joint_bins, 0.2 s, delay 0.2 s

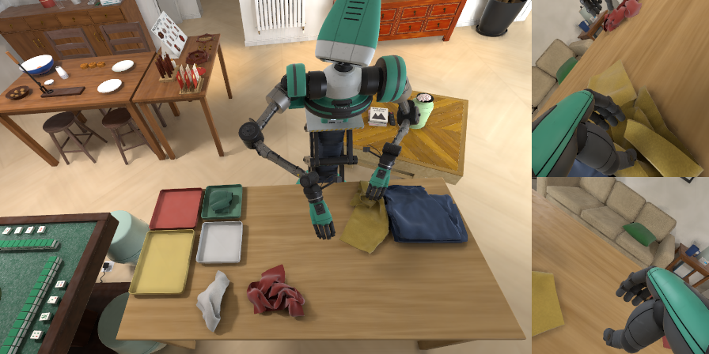R joints 70 45 -77 96 46 -48 53, 598 -109 145, 11 19 -98, 98 17 14, 50, tips 15 14 125, 21 79 125, 4 80 126, -13 80 121, -28 82 110. L joints -9 34 -17 132 24 -62 5, 374 131 53, 8 -4 -100, -86 50 -9, 44, tips 15 -17 124, 21 -77 125, 4 -76 125, -13 -77 121, -28 -78 109. Torso joints 288. Base. Camera 1069 -267 1108, -61 -8 -79, -1 100 -9

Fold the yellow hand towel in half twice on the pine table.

128 128 128 128 128 128 128 134 128 128 128 128 128 128 128 128 128 128 128 128 128 128 128 134 121 126 130 120 117 137 117 128 128 128 128 128 128 128 128 128 128 128 128 128 128 128 128 128 128 128
